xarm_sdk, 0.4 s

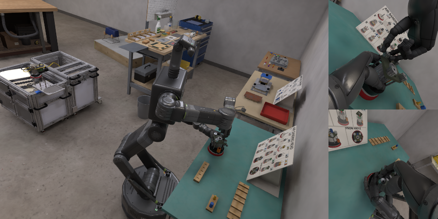R 410 53 948, 1 0 -100, 6 -100 0, 17, tips 14 31 125, 25 61 125, 6 66 126, -10 40 64, -22 39 58. L 387 17 895, 33 -94 -9, -94 -33 2, 58, tips -8 -8 123, 29 -85 129, 1 -78 132, -13 -118 118, -30 -109 99. Base. Camera 105 -1127 1840, -9 82 -56, 97 21 14
right.set_servo_cartesian([409.8, 52.8, 947.9, 180.0, -0.5, 3.2])
right.set_gripper_position(151)
right.move_thumb(14.3, 31.2, 124.6)
right.move_index(24.7, 60.7, 125.4)
right.move_middle(6.4, 65.7, 125.8)
right.move_ring(-9.8, 39.9, 64.3)
right.move_little(-22.2, 39.3, 57.8)
left.set_servo_cartesian([386.8, 16.6, 895.1, 165.6, -84.9, -56.1])
left.set_gripper_position(514)
left.move_thumb(-7.6, -8.5, 123.3)
left.move_index(28.7, -85.1, 128.7)
left.move_middle(1.3, -77.9, 132.5)
left.move_ring(-13.5, -117.9, 117.6)
left.move_little(-30.4, -108.9, 99.3)
base.move(0.0, 0.0, 0.0)

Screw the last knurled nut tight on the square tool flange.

right.set_servo_cartesian([407.7, 53.6, 945.6, 180.3, -0.1, 3.6])
right.set_gripper_position(227)
right.move_thumb(15.2, 26.3, 123.9)
right.move_index(23.7, 66.5, 125.2)
right.move_middle(6.4, 67.0, 125.2)
right.move_ring(-9.9, 40.2, 65.4)
right.move_little(-21.3, 39.4, 59.4)
left.set_servo_cartesian([387.8, 16.0, 895.5, 178.7, -84.9, -69.3])
left.set_gripper_position(380)
left.move_thumb(-7.1, -43.9, 120.5)
left.move_index(25.8, -66.6, 128.6)
left.move_middle(2.8, -65.7, 129.6)
left.move_ring(-13.5, -117.4, 118.0)
left.move_little(-31.1, -110.4, 98.2)
base.move(0.1, 0.1, 0.0)
